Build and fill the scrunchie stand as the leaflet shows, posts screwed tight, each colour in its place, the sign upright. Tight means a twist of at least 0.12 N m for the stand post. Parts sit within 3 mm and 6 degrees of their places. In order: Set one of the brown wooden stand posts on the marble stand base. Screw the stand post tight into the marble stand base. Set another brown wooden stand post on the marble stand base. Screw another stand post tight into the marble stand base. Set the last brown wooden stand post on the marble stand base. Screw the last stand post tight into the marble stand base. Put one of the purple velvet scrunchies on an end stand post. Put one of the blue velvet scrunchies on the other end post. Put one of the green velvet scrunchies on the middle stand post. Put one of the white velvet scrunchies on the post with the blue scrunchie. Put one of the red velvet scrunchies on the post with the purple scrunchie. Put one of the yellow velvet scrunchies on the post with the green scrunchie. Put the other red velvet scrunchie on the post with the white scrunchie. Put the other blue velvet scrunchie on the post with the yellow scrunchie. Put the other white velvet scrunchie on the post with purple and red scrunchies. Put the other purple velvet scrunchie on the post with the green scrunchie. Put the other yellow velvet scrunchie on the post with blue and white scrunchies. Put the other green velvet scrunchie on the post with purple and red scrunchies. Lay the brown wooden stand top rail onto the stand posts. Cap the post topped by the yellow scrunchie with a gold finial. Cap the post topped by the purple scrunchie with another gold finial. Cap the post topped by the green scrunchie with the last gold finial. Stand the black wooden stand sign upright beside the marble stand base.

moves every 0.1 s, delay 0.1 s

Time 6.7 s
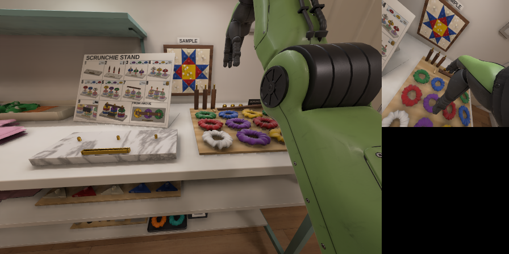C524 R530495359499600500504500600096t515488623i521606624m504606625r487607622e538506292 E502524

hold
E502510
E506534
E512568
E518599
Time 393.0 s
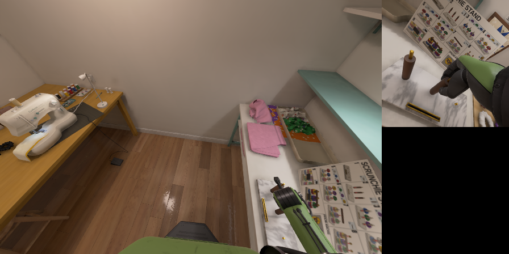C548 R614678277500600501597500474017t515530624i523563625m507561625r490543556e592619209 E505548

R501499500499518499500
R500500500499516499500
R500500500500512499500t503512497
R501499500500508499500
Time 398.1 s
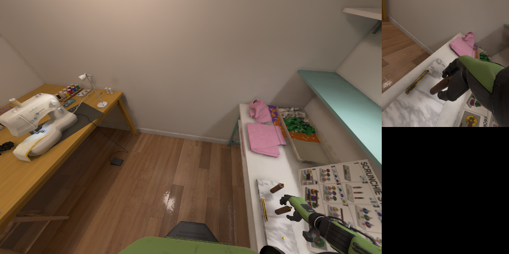C548 R613679277499600501504499600039t515520624i523574625m507574626r490540566e621575205 E505548

hold
R500500500
Rt500508500i500493500m500491500
Rt500511500i500489500m500489500
R500499500499502500500t500504499i500499500m500497499
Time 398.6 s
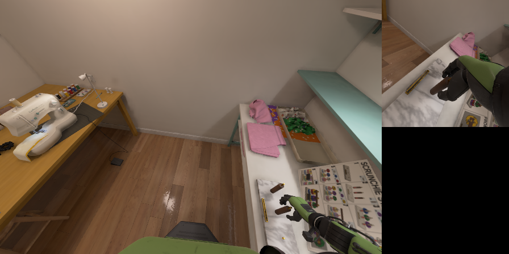C548 R613679277499600501504499600032t515523624i523570625m507570626r490540566e621576205 E505548

R500499500499505500500t501518495i499492498m499492496r500500498
R499500500499510500500t500502500i500498500m500498500r501500500
R499500500499515500500t501515496i499490498m499490498r500500499
R500500501499518500500t504529488i498484495m499485494r500500497
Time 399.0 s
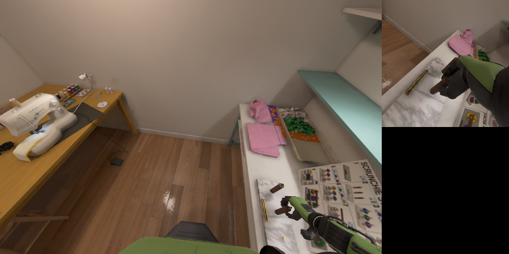C548 R613679277499600500514500599019t515531624i523565625m506564625r490540565e620577205 E505548

R500500501499518500500t505538481i498481493m499481491
R500500500500518500500t505533484i498484494m500485492r500500497
R500500500500519500500t504530487i498485495m500486494r500500497
R499500500501519500500t504525490i498488496m499487495
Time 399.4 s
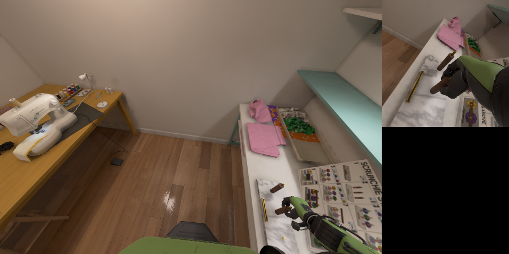C548 R613679277499600499540501592015t515532623i524563625m506562624r490540562e617582201 E505548

R500500501501519500500t503521493i498490497m499489496r500500497
R500500500500519499500t503516495i498492498m500492497r500501497
R500500500500518499500t503512497i498494499m501494498
R500500500500518500500t503509497i499495499m500496498r500501498
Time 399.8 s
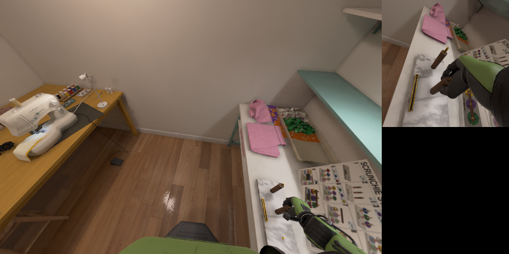C548 R613679277499600500564500577016t515532624i524564625m506561625r490541558e612590198 E505548

R500500500501519500500t502506498i499497499m500498499r500501498
R500500501500519500500
R500500501500519499500r500502499
R500500500500519500500t502511498i499495499m500496499
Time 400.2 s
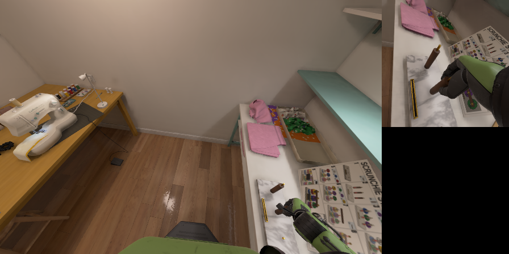C548 R613679277500600501582499557017t515530624i523564625m506561625r490542556e606598197 E505548

R501500500500518500500t502515495i499493498m500494497
R501500501500518500500t502517495i499492498m500493497
R501500501499519500500
R501500501499519500500t503515496m500494498
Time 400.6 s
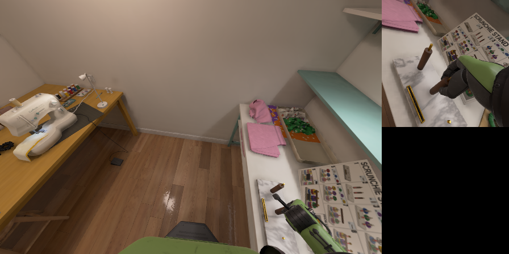C548 R614679277500600501595500532016t515531624i524563625m506561624r490543556e601607199 E505548

R501500501500519500500t503514496
R501500501500519500500i499494498m500495498
R501500501500518500500t503513496
R501500501500518500500t503512497i499495499m500496499
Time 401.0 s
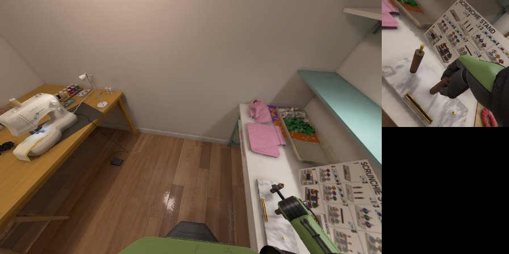C548 R614679277499600501600501504016t515531624i524563625m506560625r490543556e596614204 E505548

R501500501500518500500t503511497
R501500501500519500500
R502500501500519499500t503510497m500496498
R502500501500519499500t503509498i499496499m500497499
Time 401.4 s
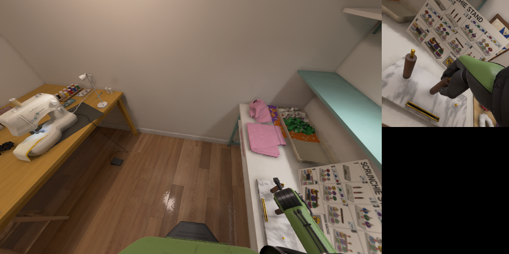C548 R614679278500600501597500477017t515530624i524563625m506561625r490543556e592619209 E505548

R501500501499518499500t503508498i499497499m500498499
R501500501499516499500
R501500501500512499500
R502500501500508499500t503510498
